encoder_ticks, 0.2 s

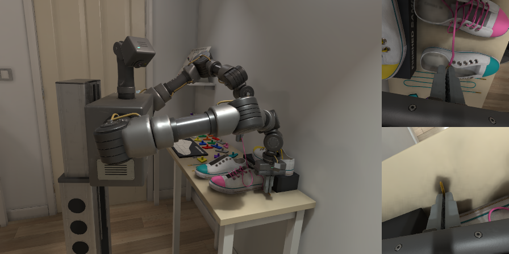R joints 103 -5 -117 61 -71 25 61, 612 -40 30, 0 -1 -100, -100 -9 0, 2. L joints 128 14 -117 97 -69 35 90, 524 128 191, 0 -1 -100, -99 -17 0, 3. Torso joints 609. Base. Camera 228 -906 507, 7 97 -25, 100 -6 4
3219,1995,712,2737,1236,2330,2745,2,3502,2207,722,3147,1260,2442,3073,3,609,0,0,2048

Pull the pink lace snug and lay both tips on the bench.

3232,1998,719,2745,1226,2335,2746,0,3502,2207,722,3147,1260,2442,3073,6,609,0,0,2048
